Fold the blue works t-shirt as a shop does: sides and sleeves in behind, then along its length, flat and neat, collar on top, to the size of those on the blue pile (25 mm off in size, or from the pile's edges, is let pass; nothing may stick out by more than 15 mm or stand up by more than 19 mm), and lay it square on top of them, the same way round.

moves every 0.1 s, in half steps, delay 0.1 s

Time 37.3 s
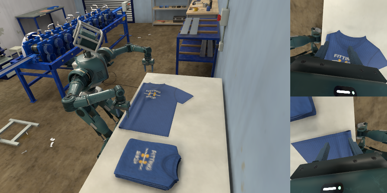C535 R448720498500600500404500528060e376665473 L495720662501600500596499473060e447677719

B541500500
B531500500
B514500500
hold
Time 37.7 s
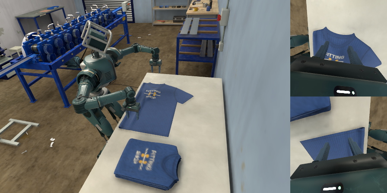C535 R464720493499600500404500528060e392665468 L511720657500600500596500473060e463677714

hold
hold
hold
hold
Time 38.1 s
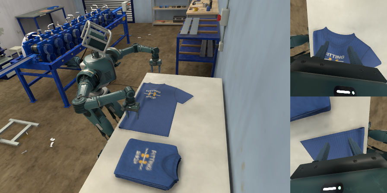C535 R463720494500600500404500528060e392665468 L510720657500600500596500472060e463677714

hold
R521504498 L518504490
R541510496 L534510479
R552516494 L546516471
